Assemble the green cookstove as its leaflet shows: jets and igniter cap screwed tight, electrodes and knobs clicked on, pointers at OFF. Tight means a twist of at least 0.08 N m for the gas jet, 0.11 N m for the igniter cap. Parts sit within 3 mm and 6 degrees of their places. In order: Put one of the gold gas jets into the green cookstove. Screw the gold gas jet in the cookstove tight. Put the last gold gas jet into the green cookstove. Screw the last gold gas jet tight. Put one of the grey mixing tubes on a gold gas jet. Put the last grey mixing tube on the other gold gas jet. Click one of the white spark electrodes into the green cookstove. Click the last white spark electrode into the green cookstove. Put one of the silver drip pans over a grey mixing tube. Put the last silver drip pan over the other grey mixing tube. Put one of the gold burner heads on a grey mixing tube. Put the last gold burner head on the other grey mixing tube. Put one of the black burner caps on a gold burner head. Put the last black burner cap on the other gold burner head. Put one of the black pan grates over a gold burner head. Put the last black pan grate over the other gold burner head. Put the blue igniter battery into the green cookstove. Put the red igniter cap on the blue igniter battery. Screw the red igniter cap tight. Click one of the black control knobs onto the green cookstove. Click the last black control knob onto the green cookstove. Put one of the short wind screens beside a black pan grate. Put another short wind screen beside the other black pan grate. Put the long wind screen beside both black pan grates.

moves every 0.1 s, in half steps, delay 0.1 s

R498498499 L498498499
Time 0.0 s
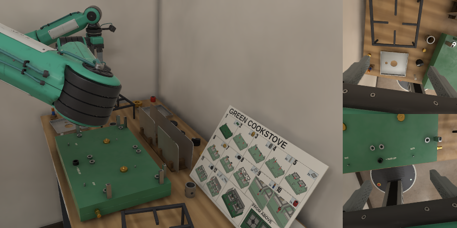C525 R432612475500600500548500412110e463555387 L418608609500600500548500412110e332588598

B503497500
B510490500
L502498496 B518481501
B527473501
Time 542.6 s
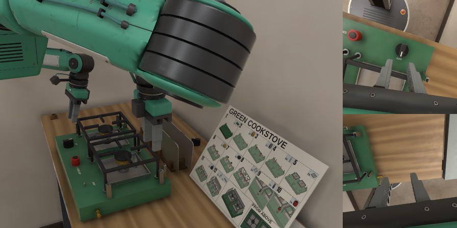C525 R491602422500600500548500412040e506522334 L411637525479597486443500582028e338584571

L552486516503468499500e531526483
L552484516501468498500
L550486515501468498500e535512500
L551486513503468499500e541504511
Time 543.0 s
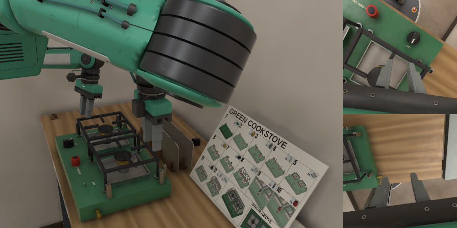C525 R491602422500600500548500412040e506522334 L423634528484597482424500565028e344589568

L553486514503468497500e540508504
L553486514502468496500e535512495
L550488515501468498500e536506502
L552490516503468499505e541500511
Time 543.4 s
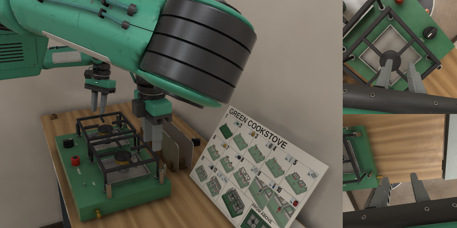C525 R491602422500600500548500412040e506522334 L435631531490598480411500545028e352591568

L558492518503468499500e544504504
L561494520501468498500e548514490
L564496519500466500497
L565496517500466500500
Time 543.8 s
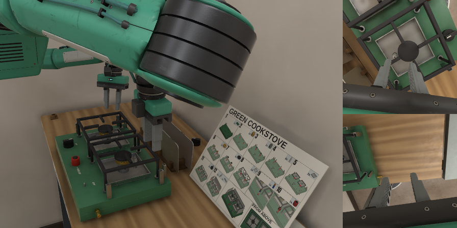C525 R491602422500600500548500412040e506522334 L448630535496598480402500521033e362592568

L565496517503468499500
L562498518503468499500
L562498518501468498500
L561498515500468500500
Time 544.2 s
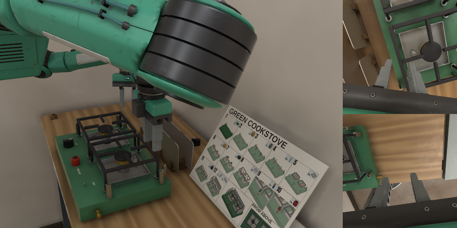C525 R491602422500600500548500412040e506522334 L463629539500598480400499496030e373595565

L561498515502468501500
L563496516503470499500e553506477
L565496517503468499500
L565498517500466500500
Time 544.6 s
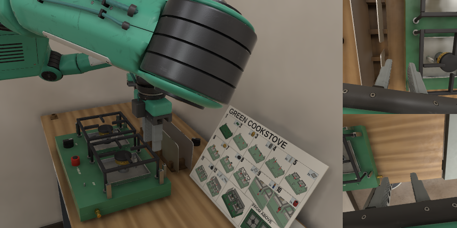C525 R491602422500600500548500412040e506522334 L477629543505598481404499472030e384596561

L566498519501468498500
L565500521503468499500
L565500521503468499500
L564498519501468498500
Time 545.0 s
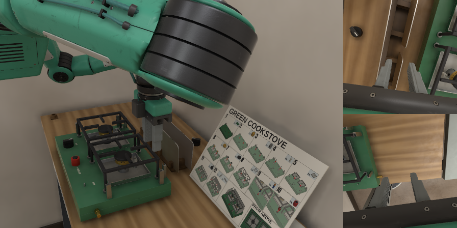C525 R491602422500600500548500412040e506522334 L493629547509598483414499448030e397596557

L564498519500468500500
L562498518502468501500
L564496519503466499500
L563496520503468499500
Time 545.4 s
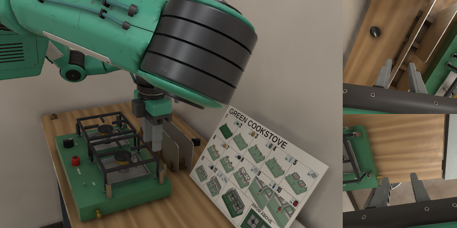C525 R491602422500600500548500412040e506522334 L508630551512598486430499429030e409593553

L562498522503468499500
L561500520501468498500
L554498516501470498500
L544496514503476499500
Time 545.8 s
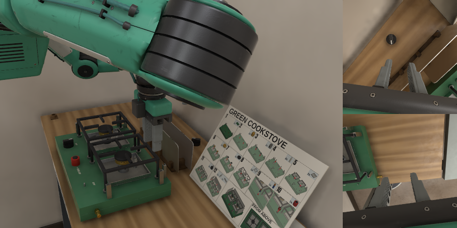C525 R491602422500600500548500412040e506522334 L522630555515598491449499414030e422587549

L530496511500484500500
L518498508500490500500
L507498503501494498500
hold
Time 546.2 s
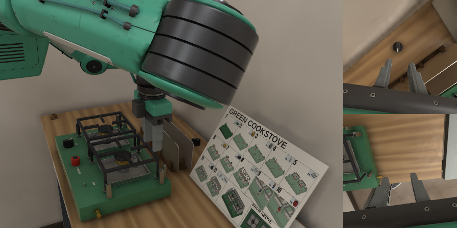C525 R491602422500600500548500412040e506522334 L530630558515599493462499408030e429583547

hold
hold
hold
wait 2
L497498503
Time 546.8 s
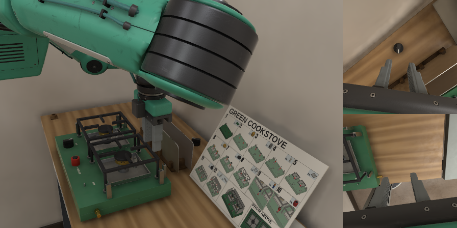C525 R491602422500600500548500412040e506522334 L531629558516598494463500407030e429583547

hold
hold
hold
R497502501 L497502501
R497516501e501518503 L497514501e507514494
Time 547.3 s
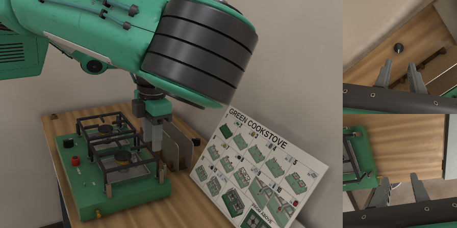C525 R491602422500600500548500412040e506522334 L531630558516598494463500407030e429583547

R497532501e501534503 L496532500e507532494
R497544501e503544503 L496546498e503540497
R497548501e503544503 L498546499e505536498
R496542500e503540503 L497540501e505534498
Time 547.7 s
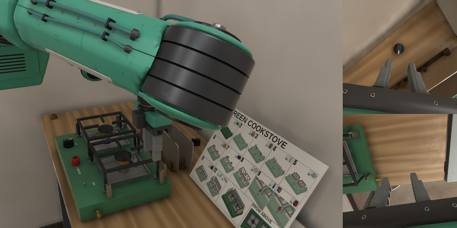C525 R491611422500600500548500412040e506528334 L531638558516598494463500407030e429589546

R496532500e501536503 L497534501e504532500
R496532500e501536503 L497532501e506532501
R497532501e502536501 L496532500e506534501
R497522501e502532501 L497520501e506532502
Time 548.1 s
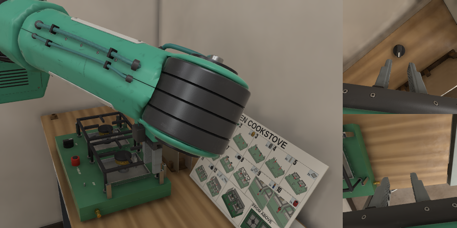C525 R491619422500600500548500412040e506536334 L530646558516598494463500407030e429597546

L497506501
R497498501
hold
hold
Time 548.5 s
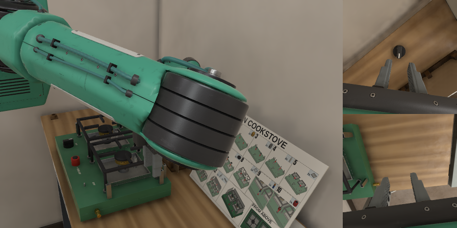C525 R491621422500600500548500412040e506540334 L531648558516598494463500407030e429602546

hold
L500512500500498500500
L501528498501496503500
L501544498501492503500
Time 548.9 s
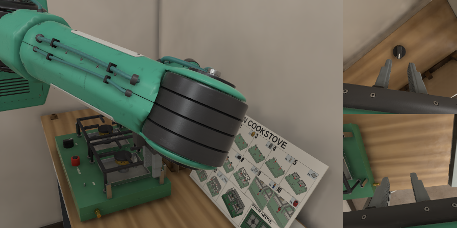C525 R491621422500600500548500412040e506540334 L531650558516599494464500407030e430602546

L503552499501490503500
L501560498501490503500
L501556498502492501500
L498542499502494501500
